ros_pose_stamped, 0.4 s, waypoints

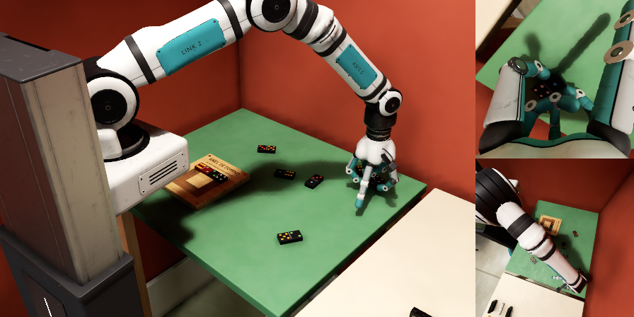R 613 -320 784, 0 0 -100, 13 99 0, 28, tips 0 -26 138, 113 -36 129, 12 16 133, -12 16 132, 20 7 93. Base. Camera -406 -719 1535, 65 55 -53, 63 -78 -3
pose: {position: {x: 0.6133, y: -0.3204, z: 0.7844}, orientation: {x: 0.066, y: 0.998, z: 0.000, w: 0.002}}
gripper: {position: 0.0277}
thumb: {thumb_x: 0.0000, thumb_y: -0.0257, thumb_z: 0.1380}
index: {index_x: 0.1129, index_y: -0.0363, index_z: 0.1292}
middle: {middle_x: 0.0116, middle_y: 0.0162, middle_z: 0.1326}
ring: {ring_x: -0.0115, ring_y: 0.0162, ring_z: 0.1323}
little: {little_x: 0.0202, little_y: 0.0065, little_z: 0.0932}
base: {forward: 0.0000, left: 0.0000, turn_left: 0.000}

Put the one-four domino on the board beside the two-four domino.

pose: {position: {x: 0.6050, y: -0.3137, z: 0.7846}, orientation: {x: 0.066, y: 0.998, z: 0.000, w: 0.000}}
gripper: {position: 0.0131}
thumb: {thumb_x: 0.0000, thumb_y: -0.0233, thumb_z: 0.1362}
index: {index_x: 0.1121, index_y: -0.0361, index_z: 0.1298}
middle: {middle_x: 0.0109, middle_y: 0.0139, middle_z: 0.1313}
ring: {ring_x: -0.0105, ring_y: 0.0143, ring_z: 0.1312}
little: {little_x: 0.0203, little_y: 0.0066, little_z: 0.0936}
base: {forward: -0.0002, left: 0.0000, turn_left: 0.000}
